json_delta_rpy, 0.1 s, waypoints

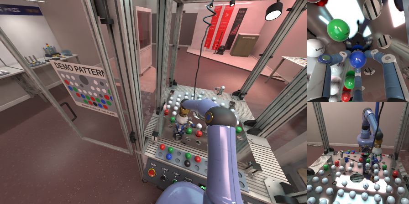R 593 156 80, 0 0 -100, -49 87 0, 37, tips 0 -28 146, 23 13 146, -22 13 146. Base. Head 20 39. Camera 21 181 778, 73 27 -63, 34 -94 0

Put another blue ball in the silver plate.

{"arm": {"position": {"x": -0.2, "y": 0.2, "z": -4.2}, "rotation": {"roll": 0.0, "pitch": -0.4, "yaw": 0.5}, "grip": 0.16, "thumb": {"thumb_x": 0.0, "thumb_y": 7.4, "thumb_z": -2.2}, "index": {"index_x": -9.7, "index_y": -5.3, "index_z": -3.5}, "middle": {"middle_x": 8.8, "middle_y": -4.6, "middle_z": -3.4}}, "base": {"forward": -0.1, "left": 0.2, "turn_left": 0.0}, "head": {"pan": -1.1, "tilt": 0.7}}
